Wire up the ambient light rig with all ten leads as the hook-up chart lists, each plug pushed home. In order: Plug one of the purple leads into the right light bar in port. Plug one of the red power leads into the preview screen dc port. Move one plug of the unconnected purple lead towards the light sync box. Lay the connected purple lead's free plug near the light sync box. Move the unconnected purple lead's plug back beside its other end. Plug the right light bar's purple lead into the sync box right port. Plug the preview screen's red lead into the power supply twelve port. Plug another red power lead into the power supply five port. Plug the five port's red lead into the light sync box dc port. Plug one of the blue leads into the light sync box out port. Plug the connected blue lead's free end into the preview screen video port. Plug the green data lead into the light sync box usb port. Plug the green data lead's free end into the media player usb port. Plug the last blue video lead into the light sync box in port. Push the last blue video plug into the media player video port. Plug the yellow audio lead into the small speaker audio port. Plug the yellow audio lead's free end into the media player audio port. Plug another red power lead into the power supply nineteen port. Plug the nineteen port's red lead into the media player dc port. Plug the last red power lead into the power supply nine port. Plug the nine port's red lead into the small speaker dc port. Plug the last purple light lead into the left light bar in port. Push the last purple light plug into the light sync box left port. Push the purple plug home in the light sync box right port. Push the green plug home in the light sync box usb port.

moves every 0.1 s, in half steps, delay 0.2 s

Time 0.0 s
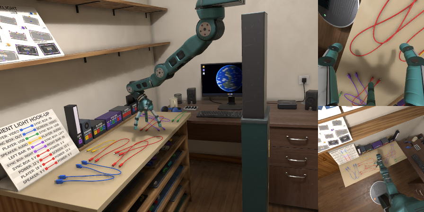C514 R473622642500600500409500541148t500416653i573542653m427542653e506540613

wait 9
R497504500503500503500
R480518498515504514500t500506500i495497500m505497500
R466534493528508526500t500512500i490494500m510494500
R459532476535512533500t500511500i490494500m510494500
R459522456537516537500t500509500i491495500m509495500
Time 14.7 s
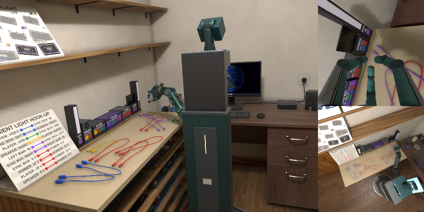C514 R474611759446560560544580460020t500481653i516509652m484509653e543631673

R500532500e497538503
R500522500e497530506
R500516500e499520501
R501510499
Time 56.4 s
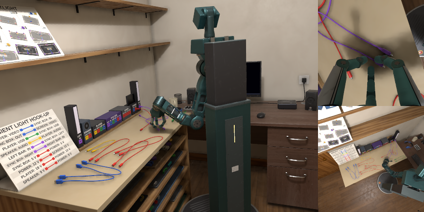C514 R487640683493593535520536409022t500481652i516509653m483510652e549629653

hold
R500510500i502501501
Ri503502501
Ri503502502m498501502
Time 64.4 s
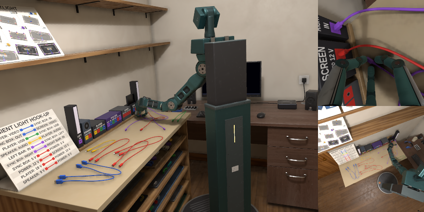C514 R450643773484580558521560423022t500480652i517510652m483510652e518606690

Rm512493494
Ri494497497
hold
hold
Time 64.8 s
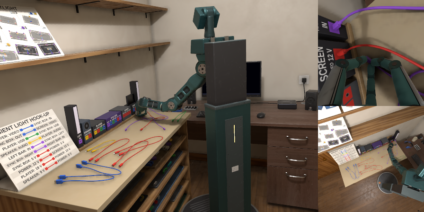C514 R450644773484580558521560423009t500480652i508504648m492505648e519606690

Ri495498497m506497497
Ri495498497
Ri495498497
Ri495498497
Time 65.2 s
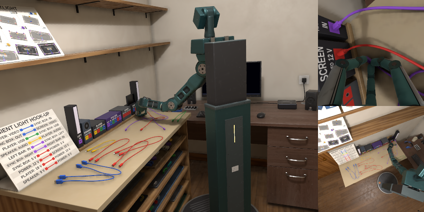C514 R450643773484580558521560423009t500480652i507504648m492505648e519606690

hold
hold
R500490500
R501478493500496500500
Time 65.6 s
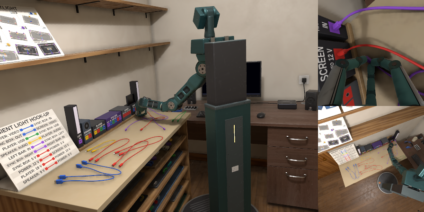C514 R450643773484580558521560423009t500480652i508504648m492505649e519606690

R503466465500484500500
R504458433500470500500
R505454415500462500500
R503466411500460500500
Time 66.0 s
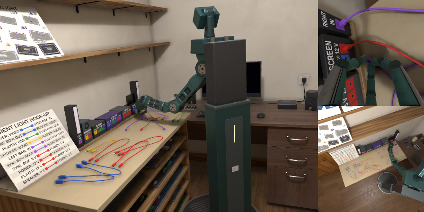C514 R450638768479580556528560425009t500480652i508504649m492505649e521609688

R502482409500458500500
R502492407500460500500
R502496407500466500500
R505502406499472499500
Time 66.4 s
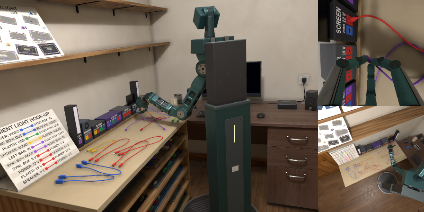C514 R451632748463580548548561437008t500480652i508504648m493504648e532619679

R506508408499478499500
R505516415500484500500
R505522423500488500500
R506528437497492500500
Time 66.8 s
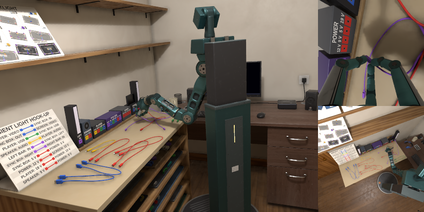C514 R452632728455580540560561448008t500480652i508504648m493504648e541625671

R507534452497494500500
R506536467500494500500
R505532477
R504520490
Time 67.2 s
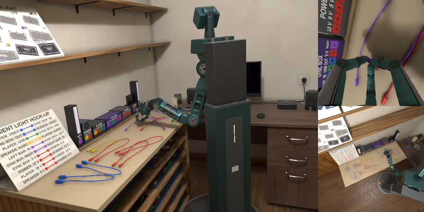C514 R453639715452580537563560451008t500480652i508504648m493504648e548628664

hold
hold
hold
Ri512507505m488507505
Ri514508505m486508505
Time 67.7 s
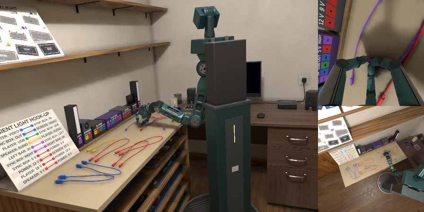C514 R453642713452580537563560452008t500480652i508504648m493504648e551629663

R500492500m485508505
R499478501i504502501m496503501
R488464489493508502500i499499500m501499500
R470454470485524505500m503498499
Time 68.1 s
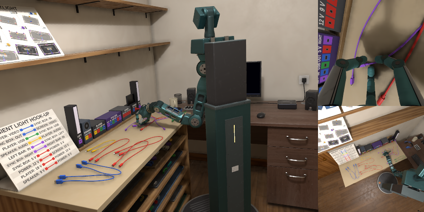C514 R453642713452580537563560452026t500480652i519511653m481511653e551629663

R454456452479540508500
R441466440478550509500
R438480437482556508500
R439488439490558505500
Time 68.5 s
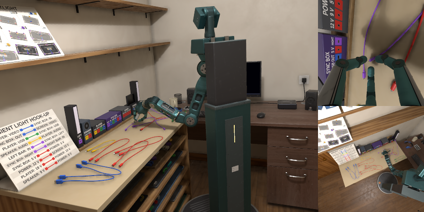C514 R448633708455582536552557436025t500480652i518510653m482510653e540626662

R447494448499554499500
R459502462507546493500
R471512476511534485500
R478520488512522475500
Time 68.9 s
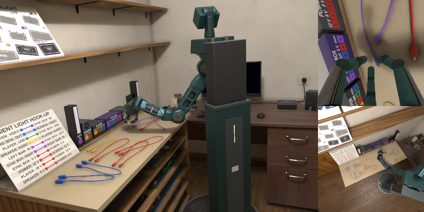C514 R436630695469583546519553417024t500480652i518510653m482510652e519614655

R489516498508514477500
R497508500504506487500
hold
hold
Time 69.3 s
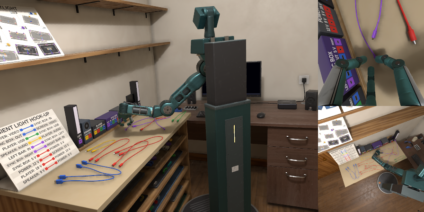C514 R431633692491582557510557419024t500480652i518510653m482510652e504601651

hold
hold
R498522520
R497542535
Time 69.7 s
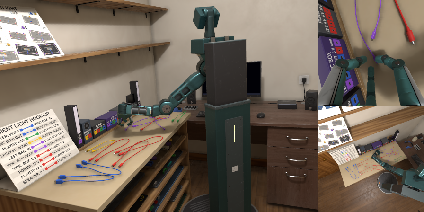C514 R431633692492582557511558419024t500480652i518510653m482510652e503600650

R499548534499502499500
R499540521
R499528510499500501500
R500514503
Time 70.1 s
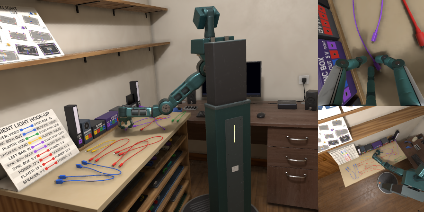C514 R431640698493582557511557419024t500480652i518510653m482510652e503599653

hold
hold
Ri492496500m508496500
Ri485491492m513492494
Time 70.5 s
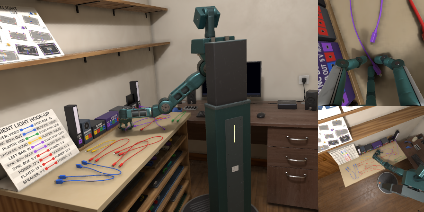C514 R431643699492582557510557419022t500480652i516509652m483510652e502599654

Ri487493493m511493495
Ri494497496m504498498
Ri496499498m502501500
Ri496498498m501501500
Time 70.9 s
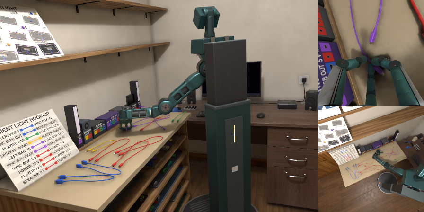C514 R431644699493582556511557418011t500480652i508505649m491505650e502599654

Ri495498498m501501500
hold
hold
R500494500
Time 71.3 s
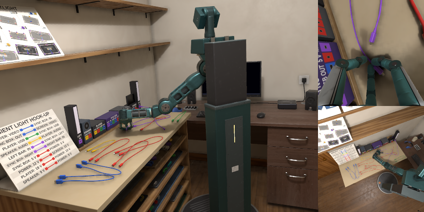C514 R431644699493582556510557418011t500480652i509505649m490506650e503599654

R501476501
R506426505500498500500i495497498m503498499
R512378511500496500500i496498498m503498499
R522362512500494500500
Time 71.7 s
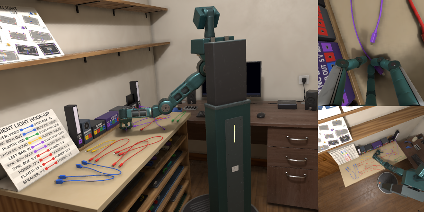C514 R431642699493582556511557418009t500480652i506503648m490506650e503600654

R498536496500502500500
hold
hold
hold
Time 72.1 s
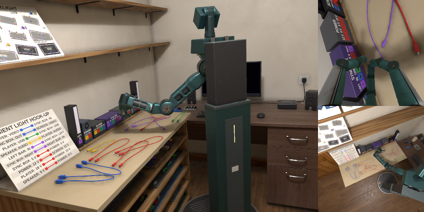C514 R433627700491583556511556418007t500480652i504502648m491505650e504601655

R503500500
R504504501497504500500t500501500i513507505m492504502
R501518501484514499500
R500532500474524498500
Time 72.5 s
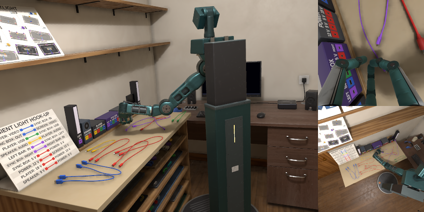C514 R432634699492582556511557418007t500480652i504502648m491505650e504601654

R499542501472524498500
R501542501479518499500
R503528500489510500500
R501512499
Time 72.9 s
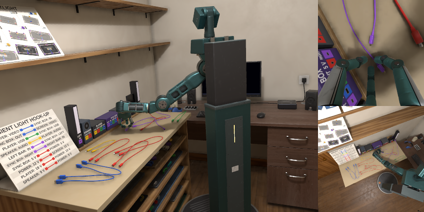C514 R432640699500590544499544410021t500481652i516509652m484510652e498593657

R501508499
hold
Ri502501501m499500501
hold
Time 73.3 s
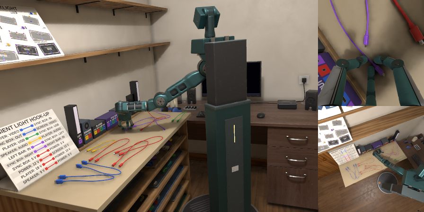C514 R433643699501592539495539408021t500481652i515509652m484509652e496590658

Ri490494498m510494498
Ri485491492m514492492
Ri487492493m512493493
Ri491495494m508495495
